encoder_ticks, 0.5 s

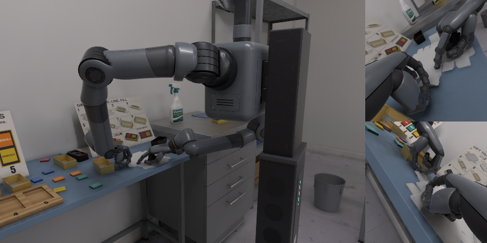R joints -6 15 -53 101 -37 -38 51, 450 42 786, 34 13 -93, 85 37 36, 0, tips 35 77 94, 30 111 121, 6 41 64, -13 37 60. L joints 80 57 -131 92 38 28 39, 526 132 807, -2 -24 -97, -32 92 -22, 0, tips 17 -39 107, 24 -51 108, 6 -44 67, -13 -41 60. Torso joints 688. Base. Camera -266 852 1229, 54 -81 -21, -83 -55 -2
1978,2222,1448,3199,1622,1611,2623,0,35,77,94,30,111,121,6,41,64,-13,37,60,2963,2693,557,3096,2485,2363,2497,0,17,-39,107,24,-51,108,6,-44,67,-13,-41,60,688,0,0,2048

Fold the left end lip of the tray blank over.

1981,2222,1446,3196,1631,1604,2618,0,35,78,95,29,105,123,6,41,64,-13,37,59,2953,2702,577,3098,2493,2408,2501,0,18,-40,106,24,-50,107,6,-44,67,-13,-42,60,687,0,0,2048
